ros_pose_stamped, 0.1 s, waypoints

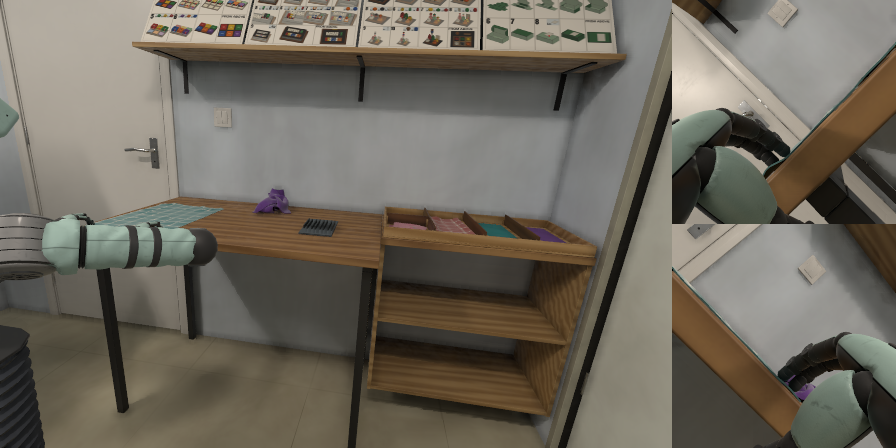R 623 -129 784, 72 0 -69, 69 0 72, 62, tips 13 2 104, 18 76 105, 4 77 105. L 632 129 784, 72 -1 -69, -69 0 -72, 61, tips 12 -2 104, 18 -76 105, 3 -76 105. Base. Camera -297 -844 1158, 95 13 -27, 15 -99 6
right_pose: {position: {x: 0.6228, y: -0.1288, z: 0.7844}, orientation: {x: 0.651, y: 0.650, z: 0.276, w: 0.279}}
right_gripper: {position: 0.0618}
right_thumb: {thumb_x: 0.0126, thumb_y: 0.0021, thumb_z: 0.1042}
right_index: {index_x: 0.0177, index_y: 0.0764, index_z: 0.1053}
right_middle: {middle_x: 0.0035, middle_y: 0.0767, middle_z: 0.1051}
left_pose: {position: {x: 0.6318, y: 0.1286, z: 0.7845}, orientation: {x: -0.650, y: 0.652, z: -0.278, w: 0.275}}
left_gripper: {position: 0.0613}
left_thumb: {thumb_x: 0.0123, thumb_y: -0.0023, thumb_z: 0.1043}
left_index: {index_x: 0.0179, index_y: -0.0762, index_z: 0.1051}
left_middle: {middle_x: 0.0033, middle_y: -0.0762, middle_z: 0.1050}
base: {forward: 0.0000, left: 0.0000, turn_left: 0.000}

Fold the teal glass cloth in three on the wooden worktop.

right_pose: {position: {x: 0.6106, y: -0.1286, z: 0.7824}, orientation: {x: 0.651, y: 0.650, z: 0.276, w: 0.279}}
right_gripper: {position: 0.0613}
right_thumb: {thumb_x: 0.0126, thumb_y: 0.0020, thumb_z: 0.1042}
right_middle: {middle_x: 0.0036, middle_y: 0.0768, middle_z: 0.1051}
left_pose: {position: {x: 0.6157, y: 0.1282, z: 0.7825}, orientation: {x: -0.650, y: 0.652, z: -0.278, w: 0.275}}
left_gripper: {position: 0.0608}
left_thumb: {thumb_x: 0.0123, thumb_y: -0.0021, thumb_z: 0.1042}
left_index: {index_x: 0.0178, index_y: -0.0761, index_z: 0.1049}
base: {forward: 0.0004, left: 0.0000, turn_left: 0.000}
